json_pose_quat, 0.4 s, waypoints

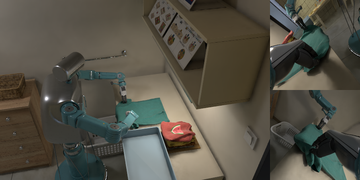R 465 -70 55, 1 16 -99, 6 98 16, 0, tips 16 42 123, 21 56 125, 4 54 124. L 475 230 14, 1 -11 -99, -7 99 -11, 1, tips 16 -41 122, 20 -56 124, 4 -57 124. Base. Camera 270 -1426 1378, 15 79 -60, 98 -21 -3
{"right": {"position": [0.465, -0.070, 0.055], "rotation": [0.005, 0.033, 0.996, 0.081], "gripper": 0.000, "thumb": [0.016, 0.042, 0.123], "index": [0.021, 0.056, 0.125], "middle": [0.004, 0.054, 0.124]}, "left": {"position": [0.475, 0.230, 0.014], "rotation": [0.002, -0.037, 0.998, -0.054], "gripper": 0.001, "thumb": [0.016, -0.041, 0.122], "index": [0.020, -0.056, 0.124], "middle": [0.004, -0.057, 0.124]}, "base": [0.000, 0.000, 0.000]}

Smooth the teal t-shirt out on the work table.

{"right": {"position": [0.463, -0.047, 0.067], "rotation": [0.003, 0.033, 0.994, 0.100], "thumb": [0.017, 0.054, 0.118], "index": [0.020, 0.046, 0.121], "middle": [0.004, 0.052, 0.123]}, "left": {"position": [0.475, 0.230, 0.012], "gripper": 0.000, "thumb": [0.017, -0.050, 0.118], "index": [0.020, -0.049, 0.121], "middle": [0.004, -0.054, 0.122]}}
